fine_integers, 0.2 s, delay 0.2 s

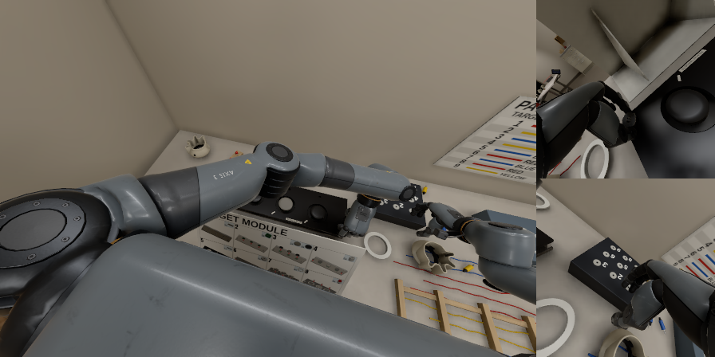R 451 -399 107, 0 1 -100, 100 2 0, 52, tips 17 12 124, 27 81 124, 6 81 125, -13 40 67. L 378 -177 57, 0 0 -100, 99 -11 0, 14, tips 17 -25 123, 25 -66 125, 6 -45 63, -14 -43 56. Base. Head 17 57. Camera 116 20 685, 52 16 -84, 29 -96 0
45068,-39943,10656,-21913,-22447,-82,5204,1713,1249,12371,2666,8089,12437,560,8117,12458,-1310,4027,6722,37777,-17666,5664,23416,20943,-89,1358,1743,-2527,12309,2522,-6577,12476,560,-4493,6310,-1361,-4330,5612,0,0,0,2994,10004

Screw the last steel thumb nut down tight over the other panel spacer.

45077,-39909,10636,-21913,-22447,-70,5152,1725,1265,12373,2661,8056,12413,560,8129,12458,-1311,4030,6750,37937,-17524,5660,23514,20833,-51,1801,1734,-2259,12327,2543,-6911,12513,560,-4494,6347,-1339,-4269,5647,1,5,2,2988,10002
